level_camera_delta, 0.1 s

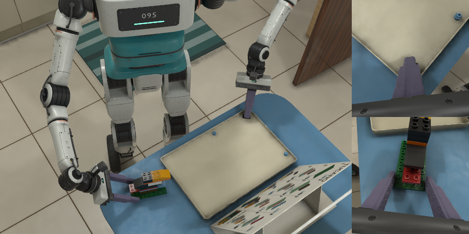R -113 1445 683, 71 68 18, 24 0 -97, 62. L 321 1430 1012, -7 88 -46, -99 0 14, 0. Base. Camera 1462, 2 82 57, 100 -3 0

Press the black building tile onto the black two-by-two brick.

R499503500500500501490 L499500500500500500500
